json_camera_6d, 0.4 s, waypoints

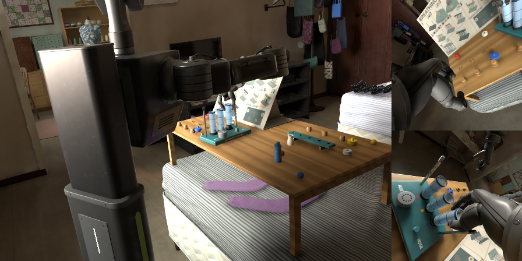R 139 -98 1403, 16 89 44, -90 -5 44, 21, tips 13 22 104, 21 54 105, 4 57 105, -8 35 47, -18 35 43. L -144 -120 1519, 10 94 31, -78 27 -56, 24, tips 13 -14 90, 13 -64 91, 5 -37 62, -8 -34 56, -18 -33 50. Base. Camera 698, -10 -94 -31
{"right": {"position": [0.139, -0.098, 1.403], "rotation": [-0.411, 0.461, -0.786, -0.897, -0.052, 0.438], "gripper": 0.021, "thumb": [0.013, 0.022, 0.104], "index": [0.021, 0.054, 0.105], "middle": [0.004, 0.057, 0.105], "ring": [-0.008, 0.035, 0.047], "little": [-0.018, 0.035, 0.043]}, "left": {"position": [-0.144, -0.120, 1.519], "rotation": [0.615, 0.185, -0.767, -0.782, 0.271, -0.561], "gripper": 0.024, "thumb": [0.013, -0.014, 0.090], "index": [0.013, -0.064, 0.091], "middle": [0.005, -0.037, 0.062], "ring": [-0.008, -0.034, 0.056], "little": [-0.018, -0.033, 0.050]}, "base": [0.000, 0.000, 0.000]}

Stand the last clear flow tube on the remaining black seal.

{"right": {"position": [0.140, -0.088, 1.406], "rotation": [-0.411, 0.462, -0.786, -0.897, -0.052, 0.439], "gripper": 0.007, "thumb": [0.015, 0.042, 0.098], "index": [0.018, 0.043, 0.101], "middle": [0.004, 0.046, 0.101], "ring": [-0.008, 0.035, 0.047], "little": [-0.018, 0.034, 0.044]}, "left": {"position": [-0.144, -0.120, 1.519], "rotation": [0.618, 0.187, -0.764, -0.780, 0.270, -0.565], "gripper": 0.023, "thumb": [0.013, -0.014, 0.091], "index": [0.013, -0.064, 0.091], "middle": [0.005, -0.037, 0.062], "ring": [-0.008, -0.034, 0.056], "little": [-0.018, -0.033, 0.050]}, "base": [0.000, 0.000, 0.001]}
